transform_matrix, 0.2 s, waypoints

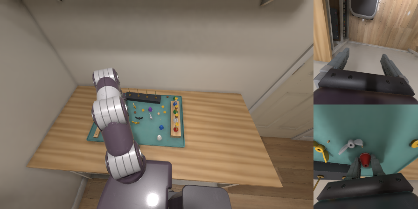R 260 -664 822, 12 -32 -94, 93 37 0, 32. L 404 88 1074, 0 0 -100, 0 100 0, 94. Base. Head -86 52. Camera -53 -77 1588, 4 -61 -79, -100 -7 0
right matrix: -0.354 0.927 0.124 0.260 0.872 0.375 -0.315 -0.664 -0.339 -0.004 -0.941 0.822; gripper: 0.032
left matrix: -1.000 0.000 -0.002 0.404 0.000 1.000 0.001 0.088 0.002 0.001 -1.000 1.074; gripper: 0.094
base: 0.000 0.000 0.000
head: -1.499 0.909

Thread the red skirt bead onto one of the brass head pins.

right matrix: -0.354 0.927 0.123 0.260 0.872 0.375 -0.314 -0.664 -0.337 -0.004 -0.941 0.822; gripper: 0.029
head: -1.497 0.909
